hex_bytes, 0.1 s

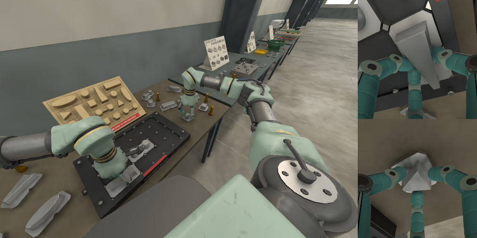R 59 490 558, 0 100 0, 98 0 -19, 33, tips 0 -25 147, 21 12 146, -21 12 147. L -213 460 181, -3 100 1, 80 3 -60, 18, tips 0 28 146, 6 -10 142, -7 -9 142. Base. Camera 493, 0 69 72, 100 0 0

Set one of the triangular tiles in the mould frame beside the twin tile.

8037F7818800800800CD18008428007DB7E37F88307E17FE800800800800800800FA78008638617EA7A582780F7A5828800800800
